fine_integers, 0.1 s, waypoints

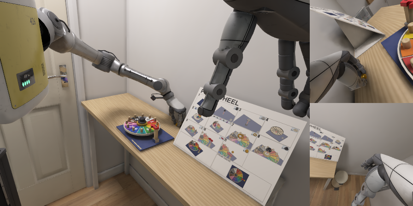R 514 -333 438, 0 0 -100, 100 0 0, 104, tips 9 -10 133, 25 112 135, 7 113 135, -11 113 131. L 660 386 18, 15 4 -99, -62 78 -6, 13, tips 16 -34 135, 26 -65 136, 6 -63 136, -11 -43 71. Base. Camera 359 -525 519, 17 91 -38, 99 -16 5
51431,-33288,43824,-22197,-22199,16,10370,876,-996,13308,2490,11224,13492,653,11268,13534,-1138,11308,13135,66013,38599,1789,-9922,28172,-134,1317,1586,-3448,13466,2569,-6495,13565,648,-6275,13599,-1071,-4348,7141,0,0,0

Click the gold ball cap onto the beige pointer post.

51481,-33254,43819,-22202,-22205,3,10370,877,-993,13308,2491,11221,13493,655,11266,13535,-1140,11305,13136,66017,38607,1711,-10089,28229,-183,0,1682,-4633,13078,2478,-6055,13379,648,-5849,13313,-1071,-4348,6841,-13,8,6
